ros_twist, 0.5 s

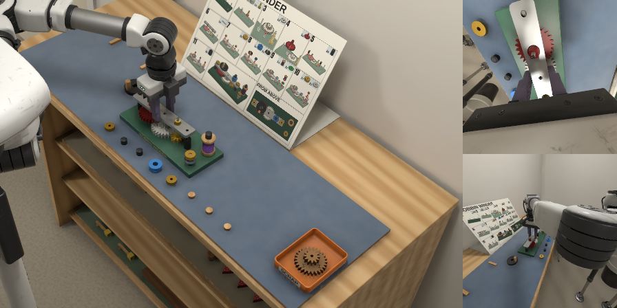R 643 7 78, 1 -1 -100, 100 -6 1, 31. Base. Camera -184 -929 1235, 53 45 -72, 69 -72 5

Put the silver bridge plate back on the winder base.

twist: {linear: {x: 0.000, y: 0.000, z: -0.015}, angular: {x: 0.01, y: 0.00, z: 0.00}}
gripper: {position: 0.025}
cmd_vel: {linear: {x: 0.000, y: 0.000}, angular: {z: 0.000}}
